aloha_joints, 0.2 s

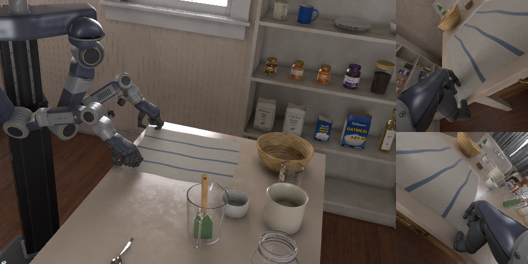R joints -93 35 41 76 -28 -63 1, 325 267 -4, 9 0 -100, 64 76 6, 21, tips 16 22 106, 17 72 108, 6 44 75, -10 40 66, -22 39 60. L joints 89 -18 20 125 37 -82 -55, 91 463 -4, -2 9 -100, -65 -76 -5, 21, tips 16 -22 106, 17 -72 107, 6 -43 74, -10 -41 66, -22 -40 59. Torso joints 659. Camera 1602 -218 904, -75 46 -48, 48 87 7
[1.558, -0.311, 0.342, 2.184, 0.642, -1.425, -0.958, 0.22, 0.016, -0.022, 0.106, 0.017, -0.072, 0.107, 0.006, -0.043, 0.074, -0.010, -0.041, 0.066, -0.022, -0.040, 0.059, -1.615, 0.615, 0.717, 1.330, -0.483, -1.100, 0.017, 0.22, 0.016, 0.022, 0.106, 0.017, 0.072, 0.108, 0.006, 0.044, 0.075, -0.010, 0.040, 0.066, -0.022, 0.039, 0.060, 0.659]

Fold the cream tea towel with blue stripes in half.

[1.557, -0.311, 0.341, 2.179, 0.639, -1.423, -0.959, 0.17, 0.017, -0.026, 0.107, 0.017, -0.068, 0.108, 0.006, -0.043, 0.074, -0.010, -0.041, 0.066, -0.021, -0.040, 0.059, -1.614, 0.613, 0.718, 1.324, -0.484, -1.096, 0.019, 0.17, 0.017, 0.026, 0.107, 0.017, 0.067, 0.108, 0.006, 0.044, 0.075, -0.010, 0.040, 0.066, -0.022, 0.039, 0.060, 0.659]
